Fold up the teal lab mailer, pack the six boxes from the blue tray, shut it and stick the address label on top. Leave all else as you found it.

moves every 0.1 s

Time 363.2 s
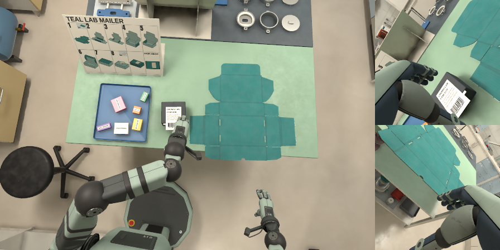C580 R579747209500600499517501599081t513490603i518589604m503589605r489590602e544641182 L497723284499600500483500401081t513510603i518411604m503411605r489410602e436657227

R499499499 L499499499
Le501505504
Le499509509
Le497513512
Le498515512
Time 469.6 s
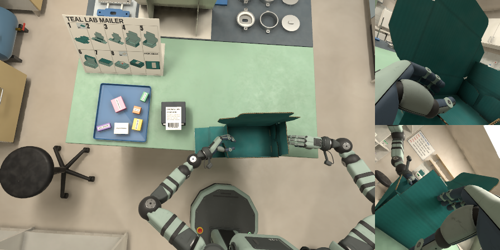C580 R627755275434574510427433511081t513489603i518589604m504589605r489590603e687710207 L556761273598517492489523403020t517475604i517442605m504441605r491444601e464730207

L499510501503500500500t497491497i500507498m500504499
L499510501503500500500t497497499i500504499m500503499
L498509501502499500500t496503501i500501500m500501500
Lt496507502i500498501
Lt496507502
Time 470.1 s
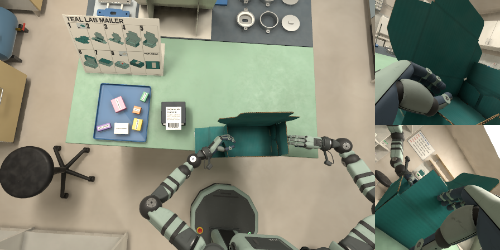C580 R627755275434574510427433511081t513489603i518589604m504589605r489590603e687710207 L556761273598518493488528405011t517468603i517446605m504444605r491445601e465731208

Lt496507501i500498500
Lt496507501
Lt496507501i500499500m500499500
hold
R495500501i500500499 Lt496507501
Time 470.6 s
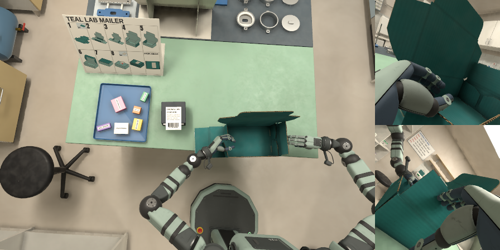C580 R627755275434574510427433511081t513489603i518589604m504589605r489590603e687710207 L556761274598518493488528405014t517471603i517444605m504443605r491445601e465731208

R489500503500498499500 Li500499500
R482500504500496498500i500499500
R477501503500494496500i500498501
R475503502500494494500i499496502
R476506501500495492500i500498501
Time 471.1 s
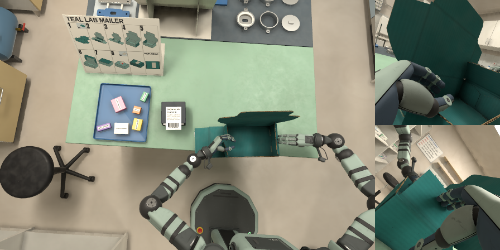C580 R618756276437577505423436506081t513489603i518587605m504588605r489590603e681708213 L556761274598518493488528405016t517472603i517444605m504443605r491445601e465731208

R478509500499496490500i500502500m500502500
R479511500499497488500
R483514500500498487500m500503499
R489515500500498488500i500501500m499503500
R494515500500498489500
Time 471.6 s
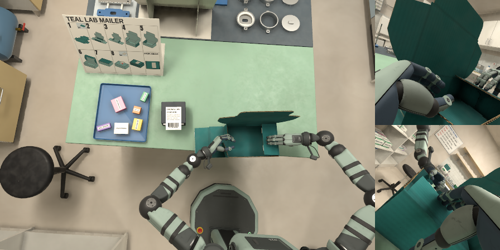C580 R610763276454589501411454502081t513489603i518589604m503591605r489590603e673700218 L556761274598518493488528405016t517472603i517444605m504443605r491445601e465731208

R496516501500499490500e488493506
R498513501500499492500m500499500e492496503
R500507500500500495500
Rm501498500
R500500500
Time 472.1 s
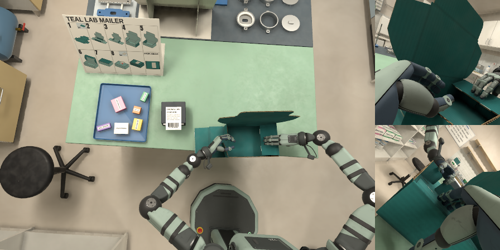C580 R609767276462593501407462501081t513489603i518589604m503591605r489590603e670698220 L556761274598518493488528405016t517472603i517444605m504443605r491445601e465731208

hold
R499501501500499498500t500503501r500497499
R499502503500499495500t499505501r500495499
R498502505500499492500
R498502506500499491500t500505500r500495500
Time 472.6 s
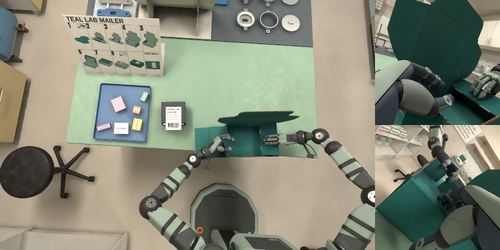C580 R609767277468595500405468500081t513494604i518589604m504590605r489586602e667696221 L556761274598518493488528405016t517472603i517444605m504443605r491445601e465731208

R499502506500498491500t500506500r500500501
R499503505500498491500t500505500
R500505504500499491500t500506500
R500507503500500491500t500506500
R500508502500500491500t500506500r500501500
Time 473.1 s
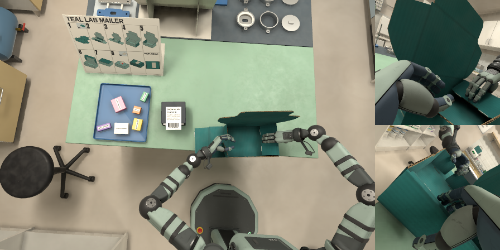C580 R609769280485599499401485497073t513504604i518589604m504590605r489587602e660692224 L556761274598518493488528405016t517472603i517444605m504443605r491445601e465731208

R500509501500500490500t500507500
R501508501501500492500t500509500
R502505501t500510500
R503503500t500511500
R503502500t500511500
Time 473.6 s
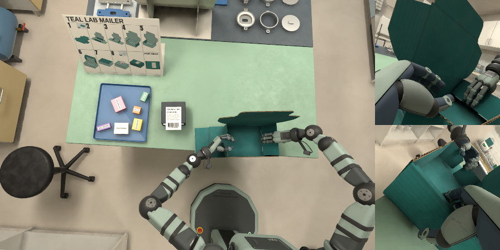C580 R610772280493600500400493497060t513517605i518589604m504590605r489588602e656690225 L556761274598518493488528405016t517472603i517444605m504443605r491445601e465731208

R503502500t500510500
R503502500t500508500
R504502500t500506500
R504502500t500505500
hold
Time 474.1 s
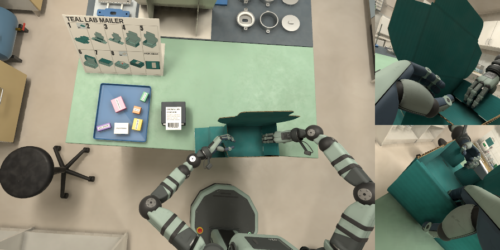C580 R611773280493600500400493497050t513527605i518590604m504591605r489588602e656690225 L556761274598518493488528405016t517472603i517444605m504443605r491445601e465731208

R502500500t500503500
Rt500503500
R502499500
Rt500500499
Rt500505498i500495502m500496501
R501499500t500505498
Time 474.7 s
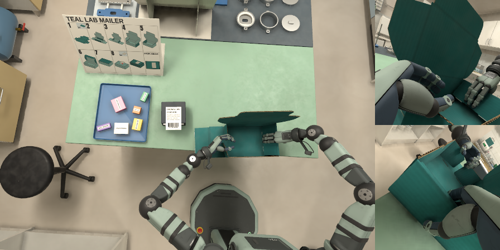C580 R612773280493600500400493497046t513531604i518589604m504590605r489588602e656690225 L556761274598518493488528405016t517472603i517444605m504443605r491445601e465731208

hold
R501499500r500499500
Rt500504498
Rt501505498i500496501
Rt501506498i500495501m500497500r500499500
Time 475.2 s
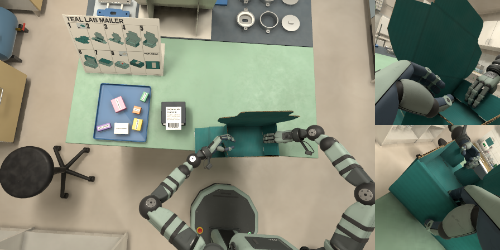C580 R612772280493600500400493497042t513533603i518587605m504588606r489587602e657690224 L556761274598518493488528405016t517472603i517444605m504443605r491445601e465731208

Rt501506498
Rt501507497i500495501r500498500
Rt501508497i499495502m500497500
R501500500t501509497i499494502r500498500
Rt501509497r500498500
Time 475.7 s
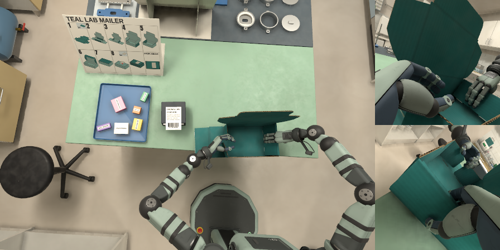C580 R613772280493600500400493497038t513535603i518585605m504586605r489585602e657690224 L556761274598518493488528405016t517472603i517444605m504443605r491445601e465731208

Rt501510496i500494501m500498500r500498500
Rt501510496i500494501m500497500r500497500
Rt501511496i500494502
Rt501512495i500493501m500497500r500497500
Rt501512495i500492502m500497501r500497500
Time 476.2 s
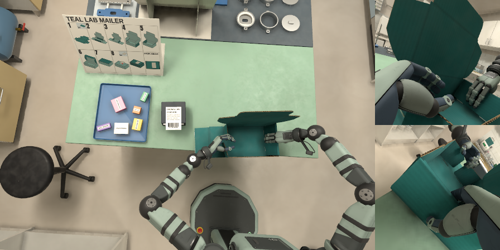C580 R613772280493600500400493497031t513538602i518580607m504582605r490581602e657690224 L556761274598518493488528405016t517472603i517444605m504443605r491445601e465731208

Rt502513494r500498500
R498499500t502514493m500498500r500501500
R499498500t502515493i500496501m500498500r500502500
Ri500495501
Rt502514493i499493501m500498500r500497500
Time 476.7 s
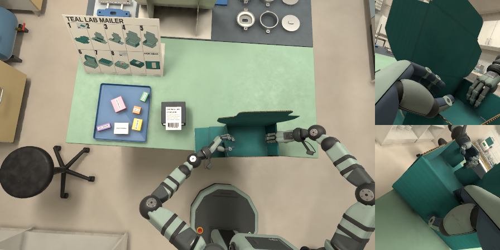C580 R614772280493600500400493497025t513541601i518577607m504579606r489581602e657690224 L556761274598518493488528405017t517473604i517444605m504443605r491445601e465731208

R498499500t502514493i499493501m500498500r500496500
Rt502515493i499492501m500497500r500496500
R499499500t502516492r500502500
Rt502517491i500491500
R498499500t503518490i500490500m500497499r500501500
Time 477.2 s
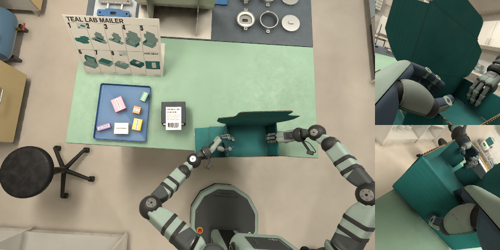C580 R614772280493600500400493497023t513541601i517577608m504577606r490579602e657690224 L556761274598518493488528405017t517473604i517444605m504443605r491445601e465731208

Rt503518490i500489500m500496499r500495500
Rt503519489i500487500m500495499
Rt503520489i500486500m500494500r500495500
R498499500t503521488i500486500r500502500
Rt503522488i499486500m500495500
